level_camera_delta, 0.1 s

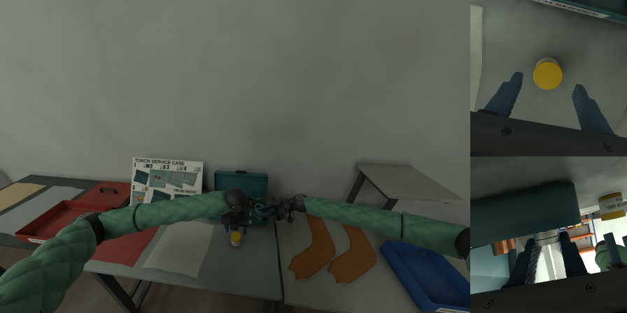R 130 657 568, -93 37 4, -5 0 -100, 29. L 2 624 442, 2 99 12, 99 0 -14, 65. Camera 717, 0 49 87, 100 0 0

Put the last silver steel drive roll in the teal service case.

R500504500500500500471
